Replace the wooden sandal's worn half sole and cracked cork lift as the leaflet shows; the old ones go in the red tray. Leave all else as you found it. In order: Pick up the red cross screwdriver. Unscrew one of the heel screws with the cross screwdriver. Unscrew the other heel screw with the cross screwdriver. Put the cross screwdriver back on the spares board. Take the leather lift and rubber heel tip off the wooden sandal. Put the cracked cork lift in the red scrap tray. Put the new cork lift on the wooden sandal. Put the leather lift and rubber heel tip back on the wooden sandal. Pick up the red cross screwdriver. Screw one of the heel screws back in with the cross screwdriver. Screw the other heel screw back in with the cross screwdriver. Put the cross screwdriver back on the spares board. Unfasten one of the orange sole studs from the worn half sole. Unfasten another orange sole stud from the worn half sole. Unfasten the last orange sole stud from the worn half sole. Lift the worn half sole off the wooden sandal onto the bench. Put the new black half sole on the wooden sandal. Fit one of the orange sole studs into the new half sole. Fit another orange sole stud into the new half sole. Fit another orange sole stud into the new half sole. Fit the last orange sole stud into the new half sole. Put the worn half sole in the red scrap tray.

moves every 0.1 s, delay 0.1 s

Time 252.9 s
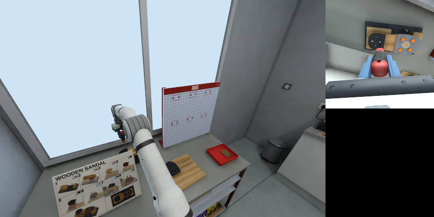C525 R419637420499600500557500582031e470562343

R500500500501435500500
R500499499501435500500
R501498499500436500500
R500499499500441500500
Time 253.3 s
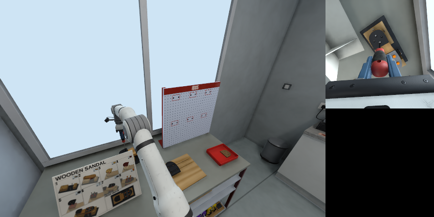C525 R419637420499600500471500596031e470562343

R500501500500449500500
R500502500501468500500
R500505500
R500506500500498500500
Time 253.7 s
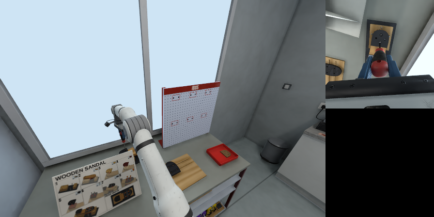C525 R419638420499600500422500563031e470562344

R500505500499503500500
R500503500500521500500
R500502500500541500500
R500502500500556500500
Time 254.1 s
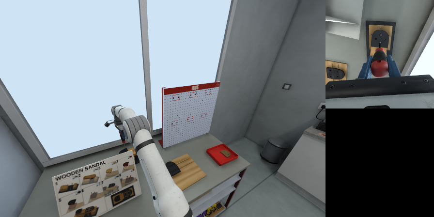C525 R419639420499600500435500576031e470563344

R500502500500562500500
R501502500500565500500
R501502500500565500500
R501502500500565500500
